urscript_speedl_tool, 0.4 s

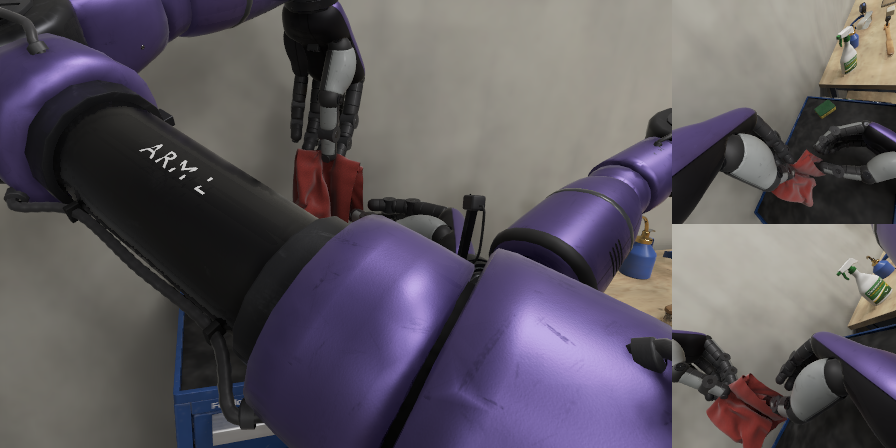R 77 240 776, -78 -1 62, 62 0 78, 28, tips 26 55 218, 37 109 219, 7 110 219, -22 110 212, -48 114 191. L -1 127 800, -5 98 -17, -31 -17 -93, 0, tips 26 -71 217, 37 -95 220, 7 -89 219, -22 -88 212, -49 -92 191. Camera 431, 2 32 95, 100 -5 0

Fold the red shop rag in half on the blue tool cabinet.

speedl(in_tool([-0.001, 0.001, 0.057, 0.00, 0.00, 0.00]), a=5) # right
rq_move(212) # right
set_thumb([0.000, 0.000, 0.000]) # right
set_index([0.000, 0.000, 0.000]) # right
set_middle([0.000, 0.000, 0.000]) # right
set_ring([0.000, 0.000, 0.000]) # right
set_little([0.000, 0.000, 0.000]) # right
speedl(in_tool([0.000, 0.000, 0.000, 0.00, 0.00, 0.00]), a=5) # left
rq_move(255) # left
set_thumb([0.000, 0.000, 0.000]) # left
set_index([0.000, 0.000, 0.000]) # left
set_middle([0.000, 0.000, 0.000]) # left
set_ring([0.000, 0.000, 0.000]) # left
set_little([0.000, 0.000, 0.000]) # left
